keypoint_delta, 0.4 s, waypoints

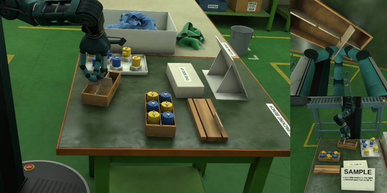R -134 515 1023, -3 100 -4, -15 -5 -99, 0, tips 0 -11 152, 6 3 152, -5 3 152. Base. Camera 586, 3 49 87, 100 -7 0

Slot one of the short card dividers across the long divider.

R500523499501500507499500494t500514492i481489487m520488486
